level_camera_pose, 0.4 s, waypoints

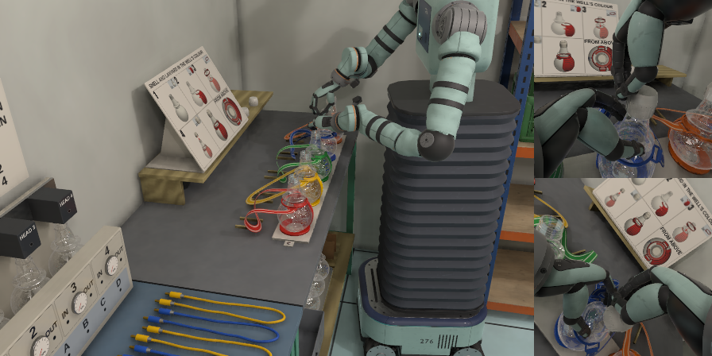R 156 628 1623, 0 100 0, -100 0 9, 0, tips 25 44 95, 18 48 103, 3 54 103. L 159 676 1620, 8 64 76, 98 8 -17, 40, tips 12 -10 105, 21 -58 105, 7 -67 104. Base. Camera 1596, -2 47 88, 100 5 0
R539657656500600500400500509000t500500500i500500500m500500500 L540669655508564576598508483040t500500500i500500500m500500500 B500500500

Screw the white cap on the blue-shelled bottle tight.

R539657656501600500400501509037t487467509i501514502m500512502 L539670655507564576598508484075t500517499i499477500m499485501
